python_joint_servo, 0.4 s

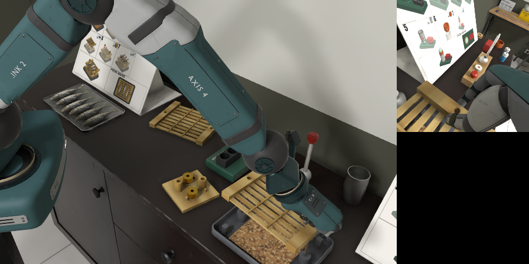R joints 17 38 103 4 38, 651 -149 982, 17 33 -93, 68 -72 -14, 8, tips 19 31 124, 15 61 125, 7 45 63. Torso joints 708. Base. Camera 343 -625 1597, 12 79 -60, 99 -15 1
arm.servo_j([0.300, 0.659, 1.800, 0.078, 0.660])
arm.gripper.move(0.008)
arm.move_thumb(0.019, 0.031, 0.124)
arm.move_index(0.015, 0.061, 0.125)
arm.move_middle(0.007, 0.045, 0.063)
torso.move(0.708)
base.move(0.000, 0.000, 0.000)

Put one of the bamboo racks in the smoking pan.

arm.servo_j([0.296, 0.668, 1.791, 0.090, 0.614])
arm.gripper.move(0.000)
arm.move_thumb(0.021, 0.062, 0.111)
arm.move_index(0.021, 0.033, 0.112)
